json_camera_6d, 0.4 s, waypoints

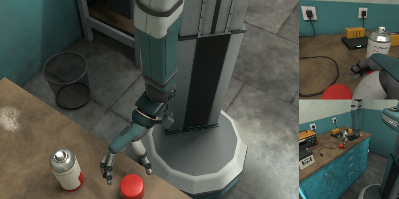R -52 193 844, 14 96 26, -97 18 -14, 88, tips 15 -5 125, 22 99 126, 4 99 125. Camera 861, 0 -59 -80
{"arm": {"position": [-0.052, 0.193, 0.844], "rotation": [0.177, 0.233, -0.956, -0.974, 0.178, -0.137], "gripper": 0.088, "thumb": [0.015, -0.005, 0.125], "index": [0.022, 0.099, 0.126], "middle": [0.004, 0.099, 0.125]}}

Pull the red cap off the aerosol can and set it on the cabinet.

{"arm": {"position": [-0.058, 0.128, 0.799], "rotation": [0.144, 0.238, -0.961, -0.983, 0.148, -0.110], "gripper": 0.089, "thumb": [0.015, -0.005, 0.125], "index": [0.021, 0.099, 0.125], "middle": [0.004, 0.099, 0.125]}}
